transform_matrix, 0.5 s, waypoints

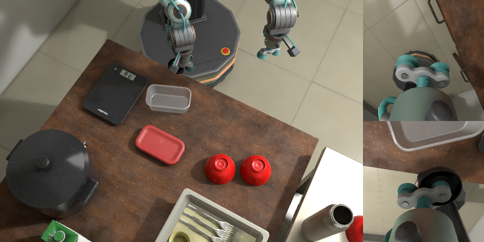R 541 -190 842, 0 1 -100, -35 -94 -1, 0. L 630 79 944, 0 0 -100, 0 -100 0, 40. Camera 1239 -387 2043, -38 10 -92, 28 96 -1
right matrix: 0.935 -0.354 -0.001 0.541 -0.354 -0.935 0.006 -0.190 -0.003 -0.005 -1.000 0.842; gripper: 0.000
left matrix: 1.000 0.000 0.000 0.630 0.000 -1.000 0.000 0.079 0.000 0.000 -1.000 0.944; gripper: 0.040

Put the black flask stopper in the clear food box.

right matrix: 0.914 -0.406 0.012 0.609 -0.407 -0.913 0.015 -0.258 0.005 -0.018 -1.000 0.831
